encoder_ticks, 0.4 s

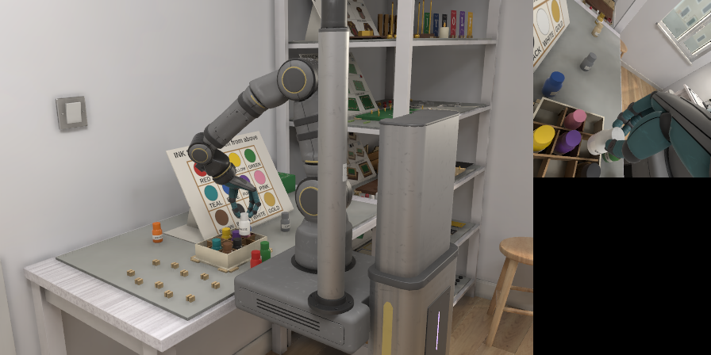R joints -5 4 9 125 -27 79 145, 327 -24 132, 1 0 -100, -49 -87 0, 16, tips 13 25 104, 18 53 105, 3 54 105. Torso joints 512. Base. Camera -536 922 559, 62 -75 -25, -77 -63 -2
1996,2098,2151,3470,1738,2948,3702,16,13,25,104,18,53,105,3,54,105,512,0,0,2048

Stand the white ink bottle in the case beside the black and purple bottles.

1996,2118,2148,3490,1732,2917,3724,1,12,33,102,17,48,104,3,49,104,512,0,0,2048
